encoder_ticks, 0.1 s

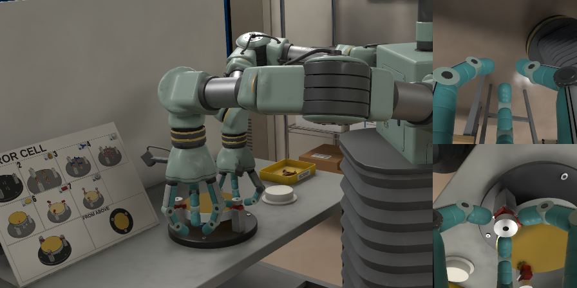R joints 101 31 -114 114 -113 82 -97, 443 -131 89, 0 0 -100, 89 -45 0, 34, tips 0 -25 132, 22 13 132, -21 12 133. L joints 112 42 -112 92 -105 100 -75, 534 264 210, 0 0 -100, 0 -100 0, 29, tips 0 23 146, 20 -11 147, -19 -11 147. Torso joints 431. Base. Camera 491 1294 647, 0 -96 -27, -100 2 -6
3194,2405,750,3342,764,2983,949,34,0,-25,132,22,13,132,-21,12,133,3322,2526,775,3089,858,3184,1191,29,0,23,146,20,-11,147,-19,-11,147,431,0,0,2048

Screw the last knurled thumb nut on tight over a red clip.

3225,2392,705,3340,800,2934,542,34,0,-25,132,21,12,132,-22,12,132,3322,2526,775,3089,858,3184,1191,30,0,23,146,20,-11,147,-20,-11,147,431,0,0,2048
